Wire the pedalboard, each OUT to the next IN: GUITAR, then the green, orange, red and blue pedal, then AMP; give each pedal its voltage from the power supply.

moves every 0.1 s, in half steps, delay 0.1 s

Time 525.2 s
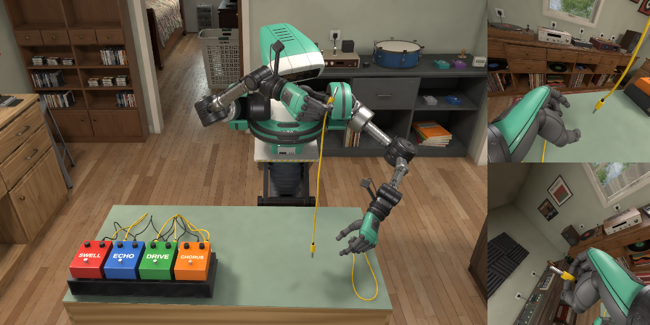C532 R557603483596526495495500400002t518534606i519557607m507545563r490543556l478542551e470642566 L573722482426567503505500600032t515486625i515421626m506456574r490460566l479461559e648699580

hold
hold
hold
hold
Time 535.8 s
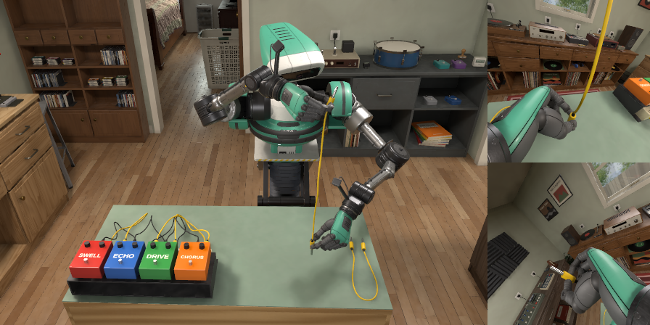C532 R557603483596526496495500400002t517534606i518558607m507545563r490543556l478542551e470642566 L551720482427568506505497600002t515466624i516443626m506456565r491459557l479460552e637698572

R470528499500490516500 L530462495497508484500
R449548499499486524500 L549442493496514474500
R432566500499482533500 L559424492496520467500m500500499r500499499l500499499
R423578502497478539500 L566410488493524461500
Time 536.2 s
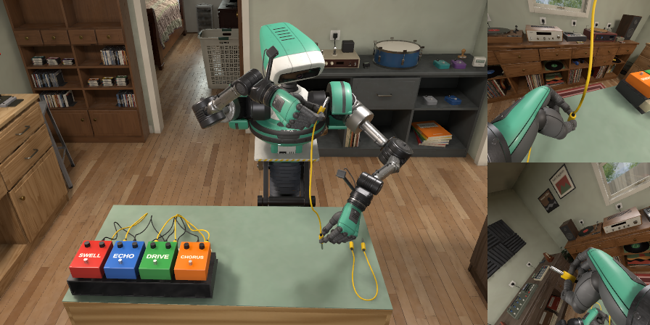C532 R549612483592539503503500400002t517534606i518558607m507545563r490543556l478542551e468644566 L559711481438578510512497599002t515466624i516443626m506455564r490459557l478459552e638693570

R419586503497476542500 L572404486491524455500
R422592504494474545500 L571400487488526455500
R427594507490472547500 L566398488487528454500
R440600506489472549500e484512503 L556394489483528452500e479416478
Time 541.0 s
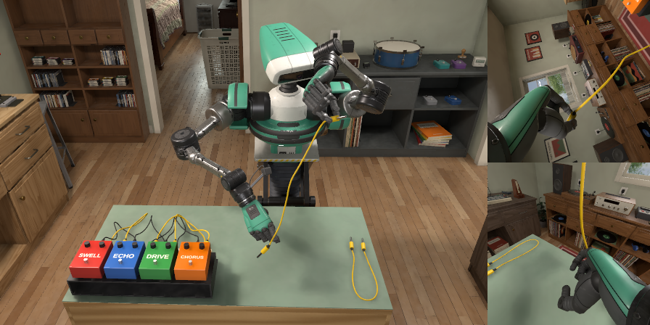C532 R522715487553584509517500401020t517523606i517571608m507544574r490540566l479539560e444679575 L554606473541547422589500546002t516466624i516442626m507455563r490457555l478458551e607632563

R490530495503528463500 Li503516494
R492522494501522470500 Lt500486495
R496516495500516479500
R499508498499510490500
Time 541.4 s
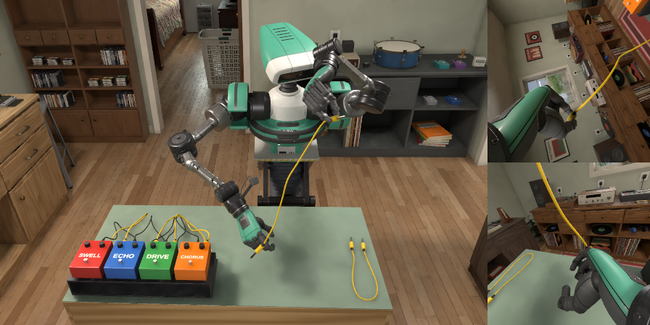C532 R521720485573569499498500400020t517523606i517571608m507544574r490540566l479539560e440686580 L554607473541547422589500546002t515466624i516442626m507455563r490457555l478458551e608632563

hold
hold
hold
hold
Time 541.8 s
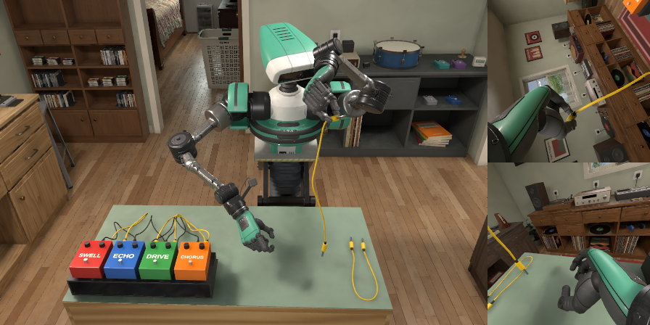C532 R521721484574567496495500400020t517523606i517571608m507544574r490540566l479539560e439687582 L554607473541547422589500546002t514466624i516443626m507455563r490457555l478458551e608632563

Rt500500501i500501501
Rt501496507i499506509
Rt502485515i498518516 Lt503486495
Rt499474516i498528514
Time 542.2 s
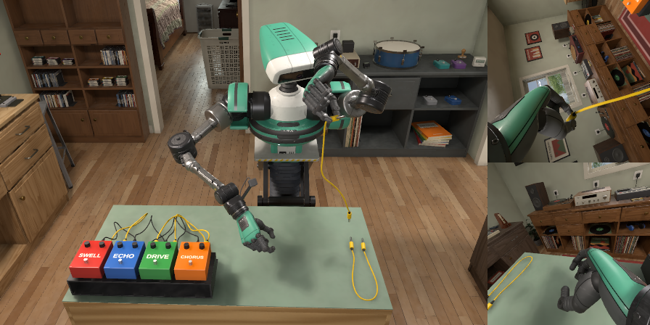C532 R521721484574567497495500400030t518517615i515580618m507544574r490540566l479539560e439687582 L554607473541547422589500546002t514466624i516443626m507455563r490457555l478458551e608632563

Rt499473509i500522506
Rt498481502i501512500
Rt498491499i501506499
hold
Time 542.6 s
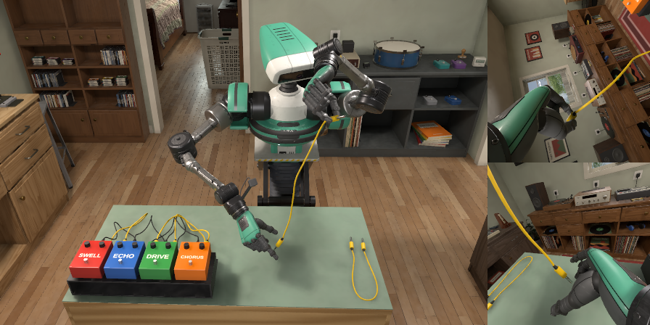C532 R521721484574567497495500400070t516489623i515605624m507544574r490540566l479539560e439687582 L554607473541547422589500546002t515466624i516443626m507455563r490457555l478458551e608632563

hold
hold
hold
hold
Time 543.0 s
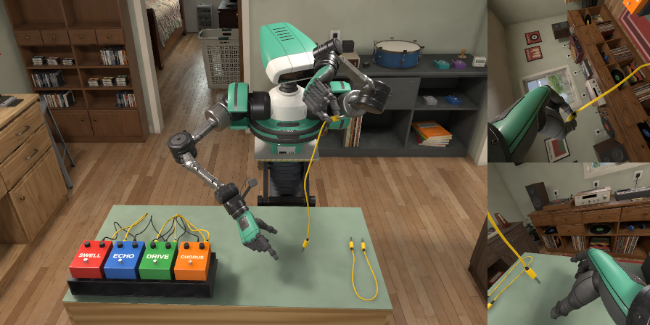C532 R521721484574567497495500400071t515488623i515604624m507544574r490540566l479539560e439687582 L554607473541547422589500546002t515466624i516443626m507455563r490457555l478458551e608632563

hold
hold
hold
hold
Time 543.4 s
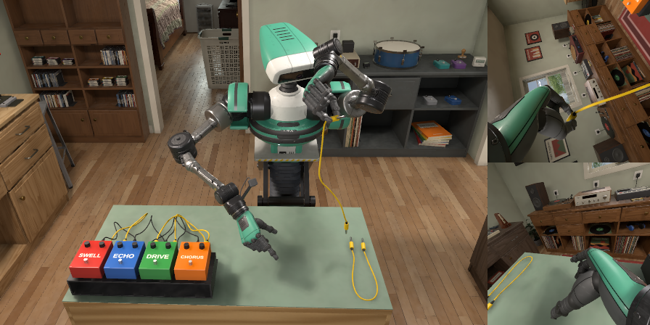C532 R521721484574567497495500400071t515488623i515604624m507544574r490540566l479539560e439687582 L554607473541547422589500546002t515466624i516443626m507455563r490457555l478458551e608632563

hold
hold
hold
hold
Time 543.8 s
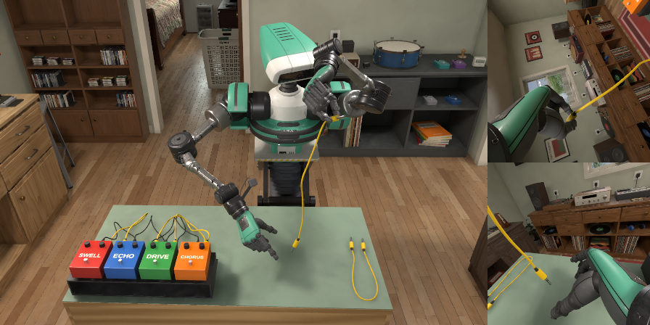C532 R521721484574567497495500400071t515488623i515604624m507544574r490540566l479539560e439687582 L554607473541547422589500546002t515466624i516443626m507455563r490457555l478458551e608632563

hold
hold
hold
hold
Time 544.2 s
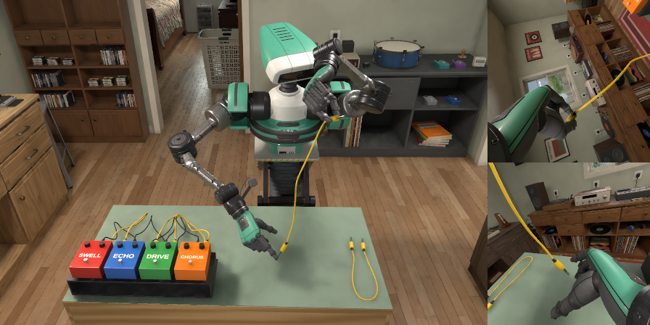C532 R521721484574567497495500400071t515488623i515604624m507544574r490540566l479539560e439687582 L554607473541547422589500546002t515466624i516443626m507455563r490457555l478458551e608632563

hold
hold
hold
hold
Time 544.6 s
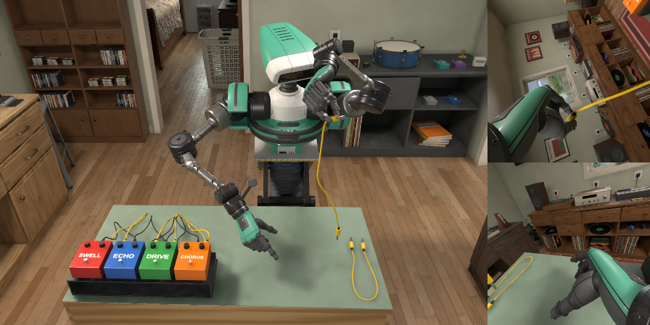C532 R521721484574567497495500400071t515488623i515604624m507544574r490540566l479539560e439687582 L554607473541547422589500546002t515466624i516443626m507455563r490457555l478458551e608632563

Lt503486496
hold
hold
hold
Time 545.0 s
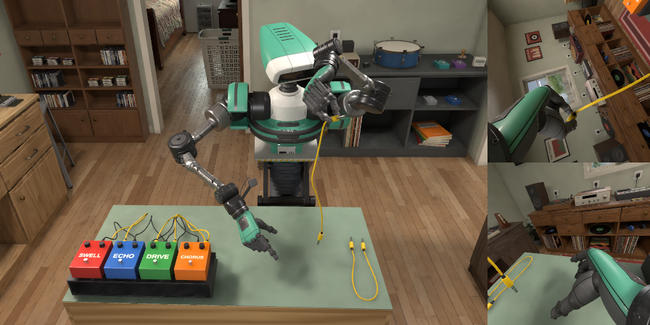C532 R521721484574567497495500400071t515488623i515604624m507544574r490540566l479539560e439687582 L554607473541547422589500546002t516466624i516443626m507455563r490457555l478458551e608632563

hold
hold
hold
hold
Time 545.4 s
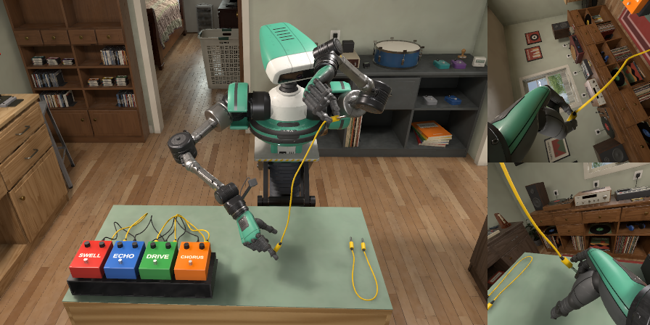C532 R521721484574567497495500400071t515488623i515604624m507544574r490540566l479539560e439687582 L554607473541547422589500546002t516466624i516443626m507455563r490457555l478458551e608632563

hold
hold
hold
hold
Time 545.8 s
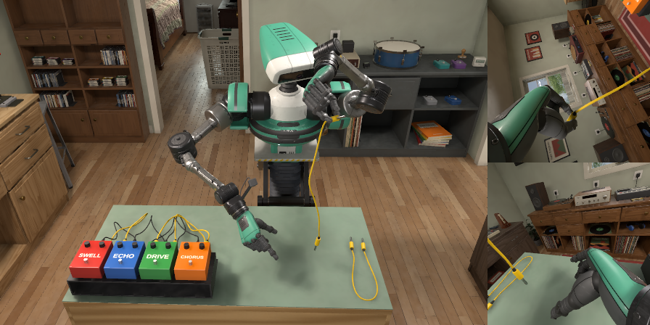C532 R521721484574567497495500400071t515488623i515604624m507544574r490540566l479539560e439687582 L554607473541547422589500546002t516466624i516443626m507455563r490457555l478458551e608632563

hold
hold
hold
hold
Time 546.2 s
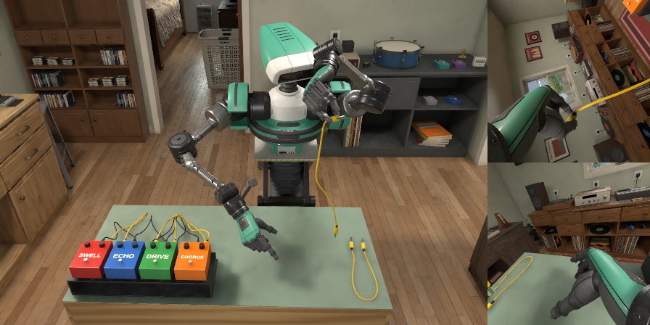C532 R521721484574567497495500400071t515488623i515604624m507544574r490540566l479539560e439687582 L554607473541547422589500546002t516466624i516443626m507455563r490457555l478458551e608632563

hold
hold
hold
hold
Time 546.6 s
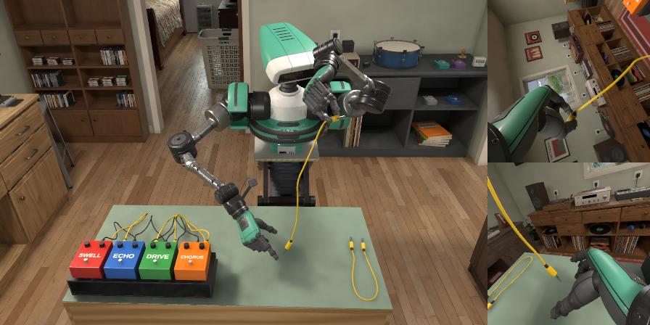C532 R521721484574567497495500400071t515488623i515604624m507544574r490540566l479539560e439687582 L554607473541547422589500546002t516466624i516443626m507455563r490457555l478458551e608632563

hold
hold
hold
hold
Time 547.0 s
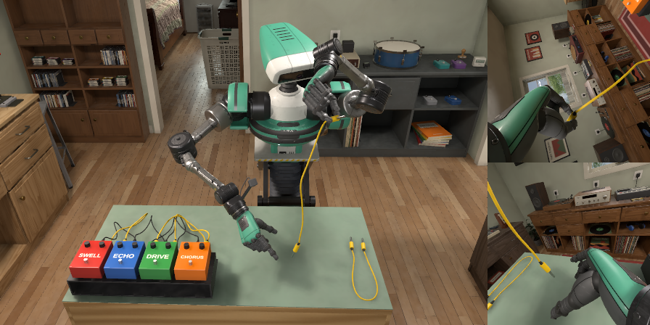C532 R521721484574567497495500400071t515488623i515604624m507544574r490540566l479539560e439687582 L554607473541547422589500546002t516466624i516443626m507455563r490457555l478458551e608632563

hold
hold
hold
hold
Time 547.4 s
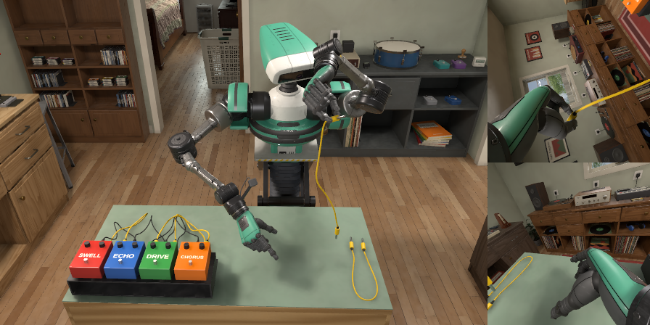C532 R521721484574567497495500400071t515488623i515604624m507544574r490540566l479539560e439687582 L554607473541547422589500546002t516466624i516443626m507455563r490457555l478458551e608632563

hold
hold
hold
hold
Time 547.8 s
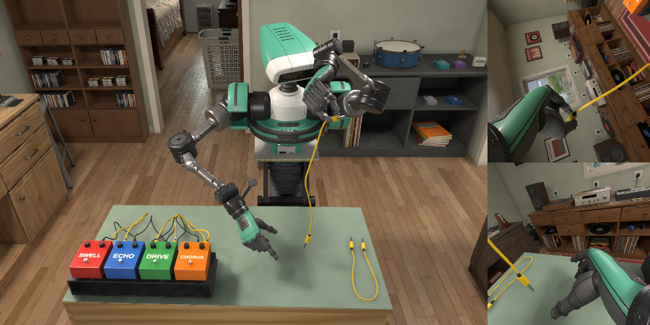C532 R521721484574567497495500400071t515488623i515604624m507544574r490540566l479539560e439687582 L554607473541547422589500546002t516466624i516443626m507455563r490457555l478458551e608632563

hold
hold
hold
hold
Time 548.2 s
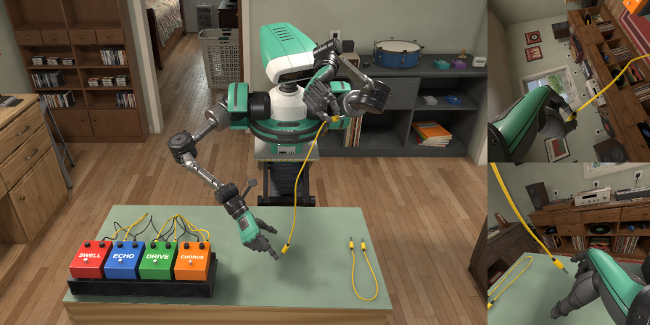C532 R521721484574567497495500400071t515488623i515604624m507544574r490540566l479539560e439687582 L554607473541547422589500546002t516466624i516443626m507455563r490457555l478458551e608632563

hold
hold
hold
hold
